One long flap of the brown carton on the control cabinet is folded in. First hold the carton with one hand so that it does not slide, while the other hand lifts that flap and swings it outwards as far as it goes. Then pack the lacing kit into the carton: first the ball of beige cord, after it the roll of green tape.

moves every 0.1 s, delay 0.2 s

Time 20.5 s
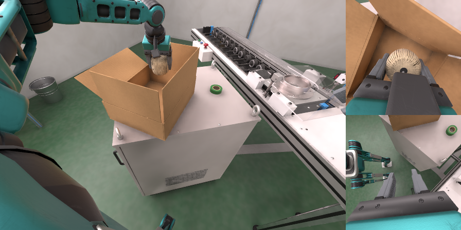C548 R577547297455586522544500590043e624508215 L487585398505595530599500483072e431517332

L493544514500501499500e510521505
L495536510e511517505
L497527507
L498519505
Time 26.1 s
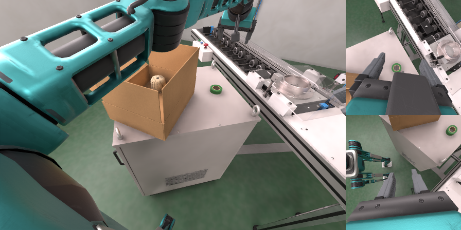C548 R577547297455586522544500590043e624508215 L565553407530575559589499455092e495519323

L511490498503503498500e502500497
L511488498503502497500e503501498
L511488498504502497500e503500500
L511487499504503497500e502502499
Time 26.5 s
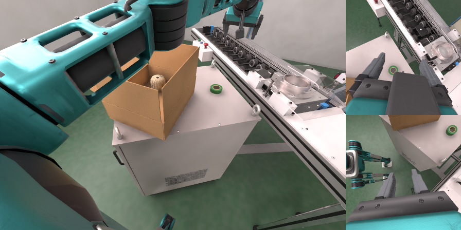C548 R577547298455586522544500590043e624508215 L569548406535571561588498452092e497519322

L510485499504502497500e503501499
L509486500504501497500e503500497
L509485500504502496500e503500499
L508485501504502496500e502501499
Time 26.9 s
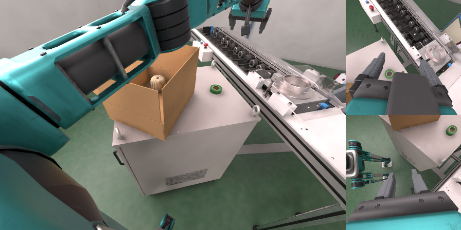C548 R577547297455586522544500590043e624508215 L573543405540566564586497449092e498520321

L506484502504501496500e503501498
L505485503504500496500e503500498
L503485504504500496500e502502499
L502486504504499496500e502503500
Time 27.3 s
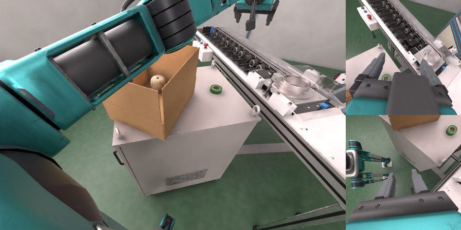C548 R577547297455586522544500590043e624508215 L577535406545559567585495447092e499520320

L500488505503499496500e502502499
L499489507503499497500e503499497
L496491508503498497500e502502500
L495493508502497497500e501502499
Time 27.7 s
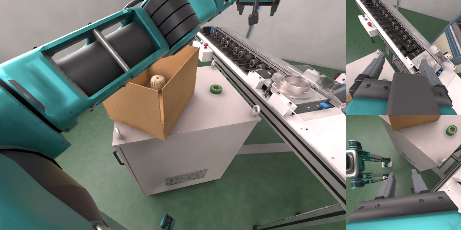C548 R577547297455586522544500590043e624507215 L577530408548554570585493448092e500520320

L493497509502497497500e502504500
Re499499500 L493498509502497498500e502504500
L491501510501496499500e502502499
L491503510500496499500e502501498
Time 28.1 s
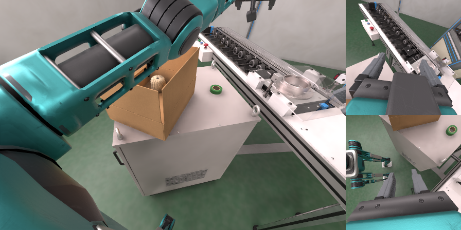C548 R577546297455586522544500590043e624507215 L574527412547549573586491451092e501521320

L490509509499497499500e502506499
L489511509499496499500e502506501
L489514509499496500500e501506501
L490514508499497501500e501504500
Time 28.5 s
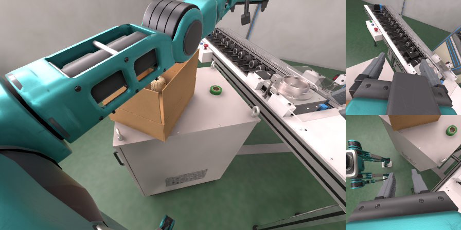C548 R577547297455586522544500590043e624508215 L570530416544549575589489455092e501524319

L490519506498497502500e502505500
L491522505497497502500e502505498
L491524504497497502500e503507499
L492525502497497503500e502507500
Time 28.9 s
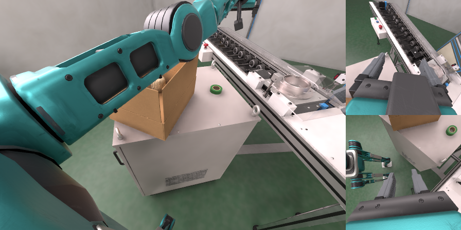C548 R577547297455586522544500590043e624507215 L565538419539552576591490460092e502526319

Re500499500 L493526501496498503500e502507499
Re500499500 L494526500496499503500e502506499
Re500500500 L495529498496499503500e502507498
L497529496496499504500e502508498
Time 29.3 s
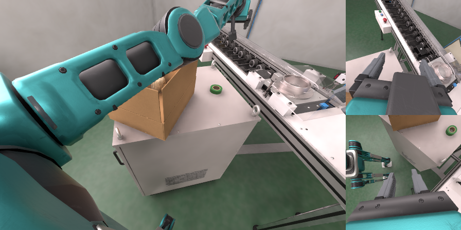C548 R577547297455586522544500590043e624507215 L562551420534558574593491463092e503529319

L498528495496500504500e503507498
L498527494496500503500e503506498
Re500501501 L499527493496500503500e503505498
L500527492496501504500e502505498
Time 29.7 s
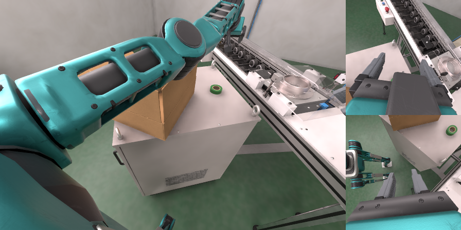C548 R577548297455586522544500590043e624507215 L561564418531564570593494464092e504533318

L503525490496502504500e502506498
L502522490496502503500e503506498
L502523490496502503500e501504498
L502522491497502503500
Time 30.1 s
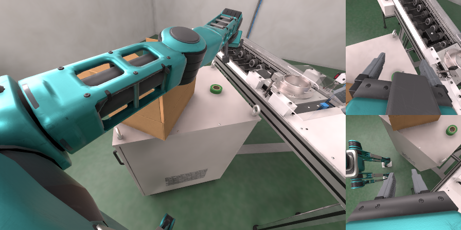C548 R577547298455586522544500590043e624507215 L561573415529569566593497463092e504535317

L503519491497502502500
L503518490497501502500
L504515490497502502500
L504514491497502502500e500501498
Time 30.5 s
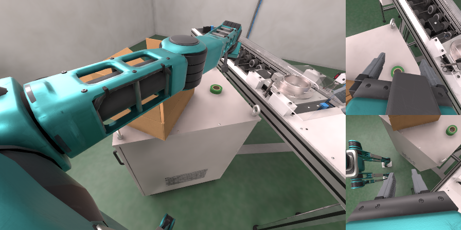C548 R577547297455586522544500590043e624507215 L562582411528573562592498460092e505537316

L502513493498502502500e500500498
L503510493e502501500
L502509494499501501500e502502500
L502508495498501501500e500503498
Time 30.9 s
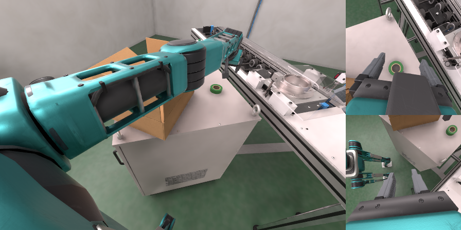C548 R577547297455586522544500590043e624507215 L564589407528576559590500457092e506538315

L502506496e501502500
L501502497499501501500
L500501498
L500502500500500500500
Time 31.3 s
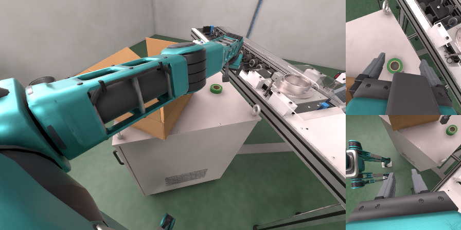C548 R577547298455586522544500590043e624507215 L565592404528578557590500456092e506539315

hold
hold
hold
L496510502501500499500
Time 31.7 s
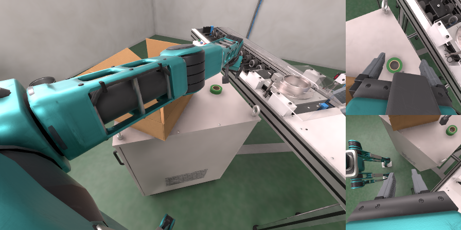C548 R577547297455586522544500590043e624508215 L565592404528578557590500456092e506539315

L492521504503501498500
L490529505504501498500
L490531505505501498500
L491530504504501498500
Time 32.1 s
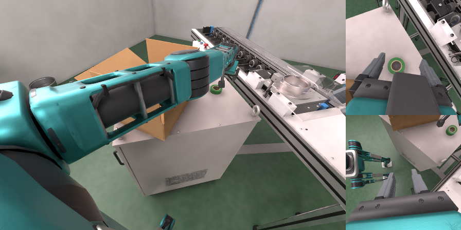C548 R577547297455586522544500590043e624508215 L561602406530574560589500455092e508542312

L494527500504500498500
L497522499503500498500
L499516498502500499500
L498509500
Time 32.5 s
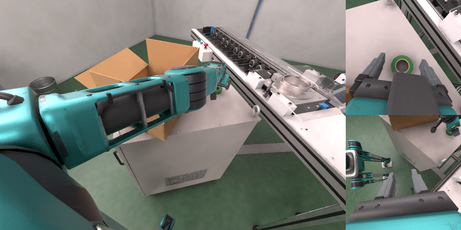C548 R577547297455586522544500590043e624508215 L559612406533570563589500454092e507549311

L500503499501500500500
hold
L500499500
hold
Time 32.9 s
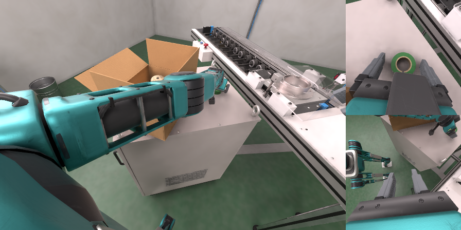C548 R577547297455586522544500590043e624508215 L559614406533569564589500454092e507550311

hold
L500500500500500500460
L500500500500500500460
L500500500500500500460
L500500500500500500464
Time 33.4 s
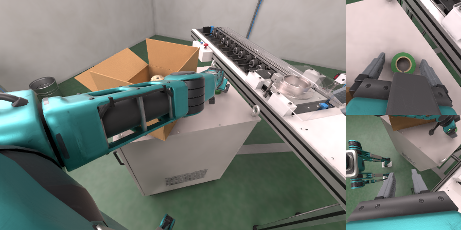C548 R577547297455586522544500590043e624508215 L559614406533569564589500454084e507550311

hold
hold
hold
hold
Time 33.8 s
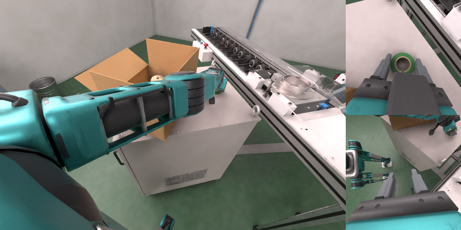C548 R577547297455586522544500590043e624508215 L559614406533569564589500454060e507550311

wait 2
L501489500499500500500
L503476501499501500500
L505462501498502501500e509469498
L504454501e508459501
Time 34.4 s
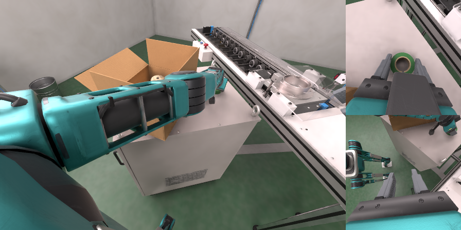C548 R577547297455586522544500590043e624507215 L559611406533570564589500454060e509546310

L505449501498502501500e505460501
L505449500497502502500e500467500
L501449500497502502500e500469501
L498447501498503501500
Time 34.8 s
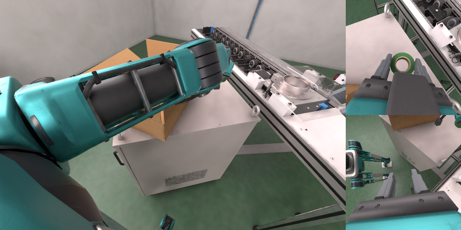C548 R577547297455586522544500590043e624507215 L561590407534572561587500452060e511530310

L494448499498505501500
L490449499498508501500
L484452497498510501500
L476455495499510501500e490461496
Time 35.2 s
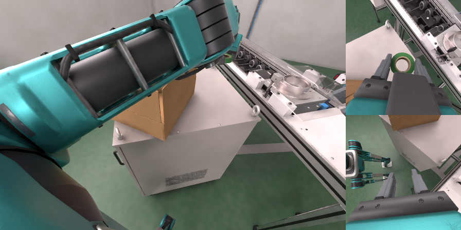C548 R577547297455586522544500590043e624508215 L559564407537575555583500444060e510515309

L468463492499511501500e487459494
L460473489498512501500
L455484487498514502500
L452492485498515502500
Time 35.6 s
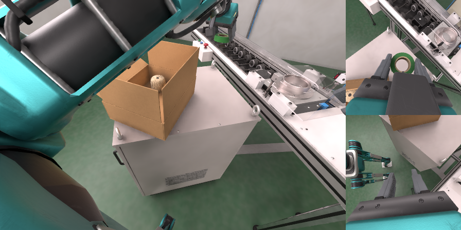C548 R577547297455586522544500590043e624507215 L545547403545577547572500431060e504498306

L451499484499515502500e484479499
L450503483499515502500
L451509482498515502500e484489505
L453515482498515502500e487495508
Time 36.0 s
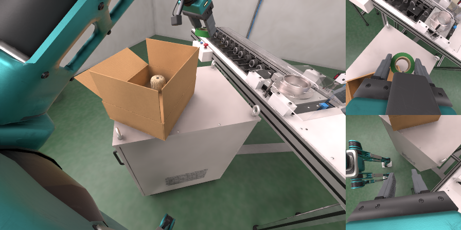C548 R577547297455586522544500590043e624507215 L526545397551578536557500418060e497487305

L457524481499515502500e489500510
L463533480499516503500e494508512
L472541480499515503500e498514514
L481546480499514502500e503519514
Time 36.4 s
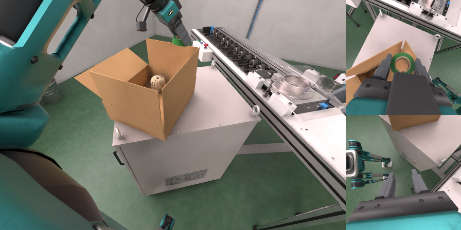C548 R577547297455586522544500590043e624508215 L507553388556580522536500407060e492487309

L486549481500514502500e506525515
L489550483500514503500e503526515
L492551486499511502500e504529514
L494551489500507501500e507534513
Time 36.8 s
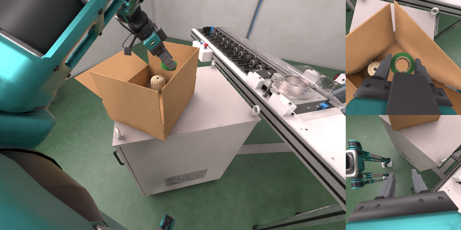C548 R577547297455586522544500590043e624508215 L499574380557582508514500401060e493497316

L495551492e506534511
L497549494e507536508
L498540496e505531506
L499531497
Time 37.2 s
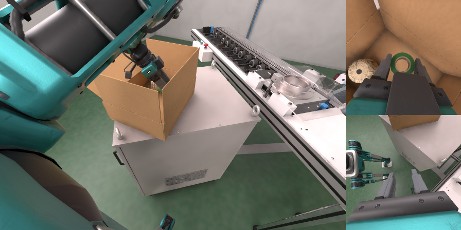C548 R577547297455586522544500590043e624508215 L496597375556583503505500400060e496512321

L499523499e502518502
L500517499e505520500
L500509499
hold
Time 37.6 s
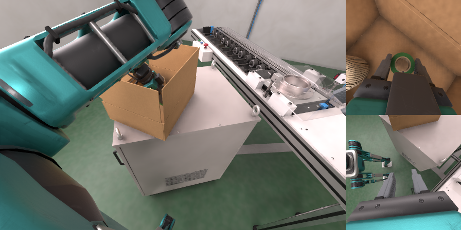C548 R577547297455586522544500590043e624508215 L496611374556583503505500400060e497522322

hold
L500500500500500500522
hold
hold
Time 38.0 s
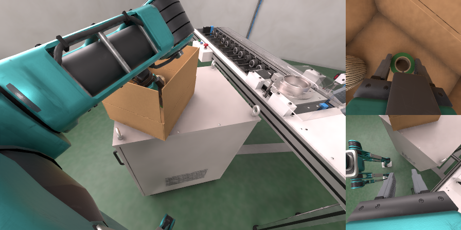C548 R577547297455586522544500590043e624508215 L496612374556583503505500400066e497523322

hold
hold
hold
hold
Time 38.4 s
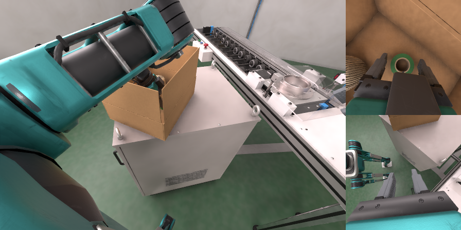C548 R577547297455586522544500590043e624508215 L496612374556583503505500400082e497523322

hold
L500498500
L499488500
L498477500
L497464500
L497454500
L494451500499500503500e503471489
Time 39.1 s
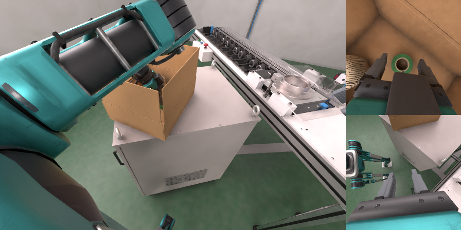C548 R577547297455586522544500590043e624508215 L495602374556583503506500400082e499517320

L491451500499499506500e503471487
L488452499498497510500e507475483
L485452499498496514500e510480481
L485452499498496515500e509483482
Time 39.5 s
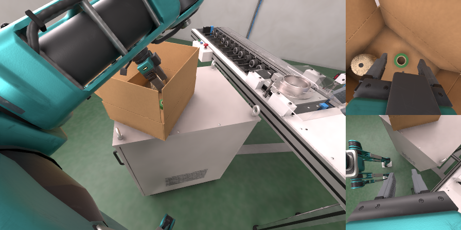C548 R577547297455586522544500590043e624508215 L492582374551586503507500400082e501505314

L484451500498496515500e506485485
L484452499498496515500e503487488
L485455499498496514500e501489491
L488463499498496511500e499491494
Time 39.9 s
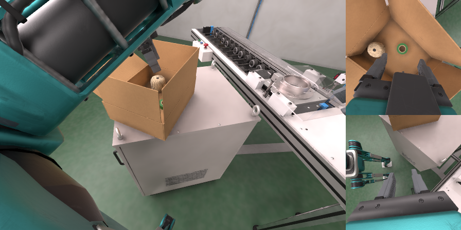C548 R577547297455586522544500590043e624508215 L485560373529596503514499401082e504498307

L491473500499497508500
L495486500
L498496500500500501500
hold
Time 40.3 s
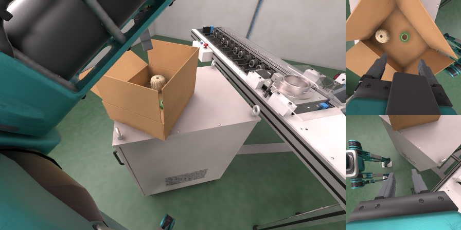C548 R577547297455586522544500590043e624507215 L480545373514599503519500402082e504495305

hold
hold
hold
hold
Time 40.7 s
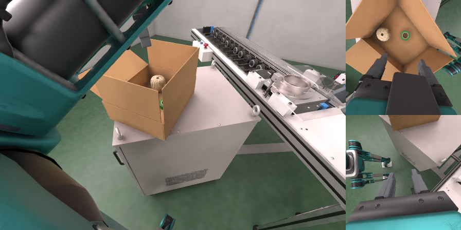C548 R577547297455586522544500590043e624507215 L479545373514599503519500402082e503495305

hold
hold
hold
hold
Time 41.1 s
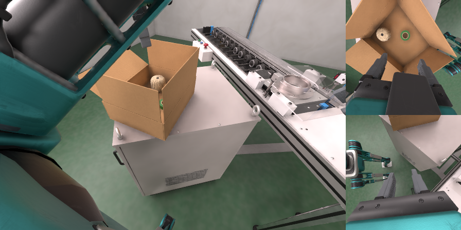C548 R577547297455586522544500590043e624507215 L479545373514599503519500402082e503495305

done
